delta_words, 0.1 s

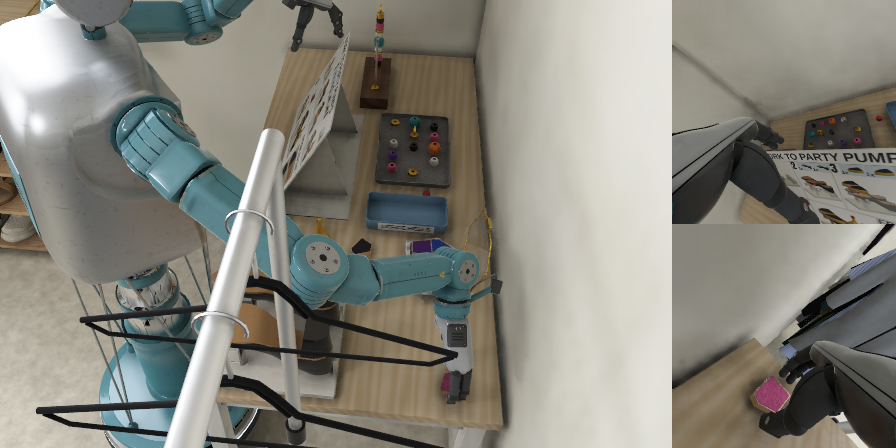R 221 1036 604, 0 100 0, -2 0 -100, 56, tips 15 11 124, 22 83 125, 4 82 125. L -41 719 1277, 0 100 0, -83 0 -56, 96, tips 15 12 123, 21 -106 124, 4 -106 125. Base. Camera 1064, 0 72 70, 100 0 0

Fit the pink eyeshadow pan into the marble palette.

R down 10 tipaway 0 open 1t500500500i500500500m500500500 L right 0
